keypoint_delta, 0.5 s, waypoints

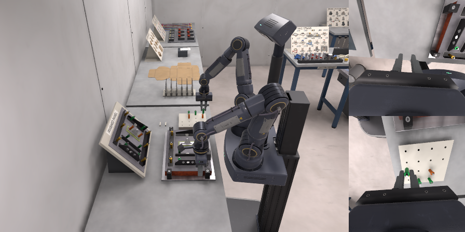R 176 988 1632, 0 100 0, -100 0 3, 15. L 93 892 920, 0 100 0, 2 0 100, 22. Base. Camera 1966, -2 54 84, 100 3 0

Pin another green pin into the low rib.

R497469480485500500514500499 L500500499499500501500500501 B500500500
